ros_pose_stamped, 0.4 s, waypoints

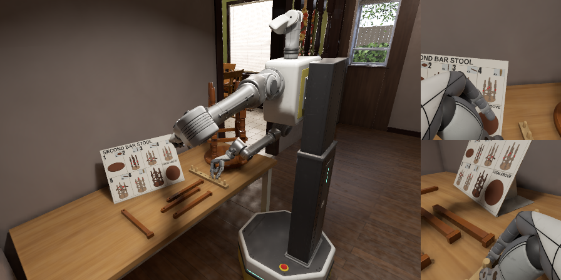R 397 164 640, -16 55 -82, 94 33 3, 0, tips 17 39 133, 18 59 135, 7 47 76, -11 44 67. L 464 318 885, 5 -57 -82, -100 -9 0, 13, tips 15 -30 134, 17 -72 135, 7 -47 80, -11 -43 71. Base. Camera -406 1141 1411, 60 -70 -39, -77 -63 -4
right_pose: {position: {x: 0.3974, y: 0.1637, z: 0.6400}, orientation: {x: -0.549, y: -0.780, z: -0.185, w: 0.235}}
right_gripper: {position: 0.0000}
right_thumb: {thumb_x: 0.0168, thumb_y: 0.0393, thumb_z: 0.1335}
right_index: {index_x: 0.0178, index_y: 0.0593, index_z: 0.1349}
right_middle: {middle_x: 0.0066, middle_y: 0.0471, middle_z: 0.0762}
right_ring: {ring_x: -0.0110, ring_y: 0.0439, ring_z: 0.0674}
left_pose: {position: {x: 0.4636, y: 0.3179, z: 0.8847}, orientation: {x: 0.706, y: -0.643, z: 0.220, w: 0.202}}
left_gripper: {position: 0.0134}
left_thumb: {thumb_x: 0.0152, thumb_y: -0.0297, thumb_z: 0.1337}
left_index: {index_x: 0.0167, index_y: -0.0717, index_z: 0.1350}
left_middle: {middle_x: 0.0070, middle_y: -0.0468, middle_z: 0.0799}
left_ring: {ring_x: -0.0110, ring_y: -0.0435, ring_z: 0.0710}
base: {forward: 0.0000, left: 0.0000, turn_left: 0.000}

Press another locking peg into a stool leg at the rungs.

right_pose: {position: {x: 0.3974, y: 0.1637, z: 0.6500}, orientation: {x: -0.549, y: -0.780, z: -0.186, w: 0.235}}
right_thumb: {thumb_x: 0.0192, thumb_y: 0.0646, thumb_z: 0.1226}
right_index: {index_x: 0.0225, index_y: 0.0344, index_z: 0.1226}
right_middle: {middle_x: 0.0067, middle_y: 0.0473, middle_z: 0.0711}
right_ring: {ring_x: -0.0110, ring_y: 0.0450, ring_z: 0.0623}
left_pose: {position: {x: 0.4638, y: 0.3170, z: 0.8852}, orientation: {x: 0.706, y: -0.643, z: 0.220, w: 0.202}}
left_gripper: {position: 0.0142}
left_thumb: {thumb_x: 0.0151, thumb_y: -0.0292, thumb_z: 0.1336}
left_index: {index_x: 0.0161, index_y: -0.0724, index_z: 0.1348}
left_middle: {middle_x: 0.0067, middle_y: -0.0470, middle_z: 0.0798}
left_ring: {ring_x: -0.0110, ring_y: -0.0435, ring_z: 0.0704}
base: {forward: 0.0002, left: 0.0001, turn_left: 0.000}
